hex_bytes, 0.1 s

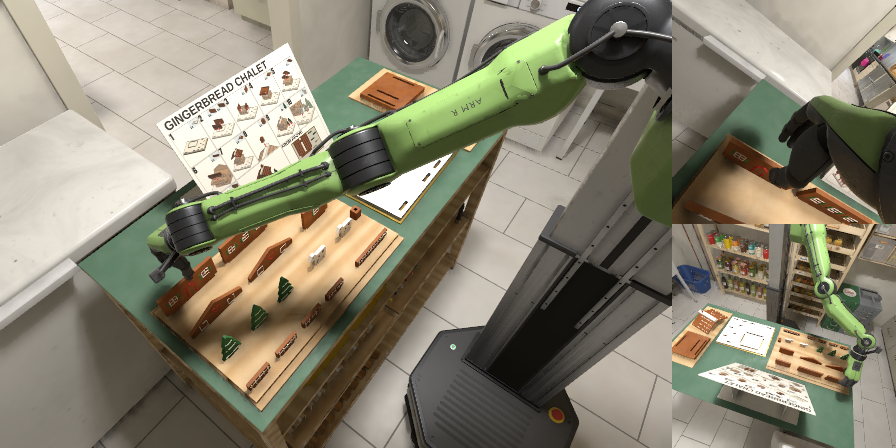R -320 713 457, 0 100 0, -79 0 61, 39, tips 15 20 124, 21 74 125, 4 74 126, -12 75 122. Base. Camera 836, -1 78 62, 100 1 0

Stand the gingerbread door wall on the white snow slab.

7F97F682680080080096C800800800800800800800800800800800800800800800
